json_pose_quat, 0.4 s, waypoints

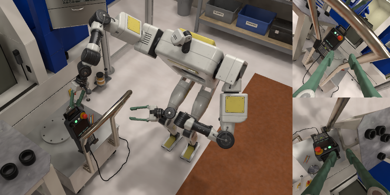R 736 -409 992, 39 -13 -91, 91 -11 41, 30. L 515 -150 869, 41 -88 -21, -77 -47 43, 46. Camera 1439 598 2269, -57 -39 -73, -57 82 0
{"right": {"position": [0.736, -0.409, 0.992], "rotation": [0.181, 0.737, 0.642, 0.109], "gripper": 0.030}, "left": {"position": [0.515, -0.150, 0.869], "rotation": [0.448, 0.736, -0.257, 0.438], "gripper": 0.046}}

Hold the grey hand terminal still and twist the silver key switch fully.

{"right": {"position": [0.736, -0.409, 0.933]}, "left": {"position": [0.515, -0.151, 0.811], "rotation": [0.446, 0.736, -0.259, 0.439]}}
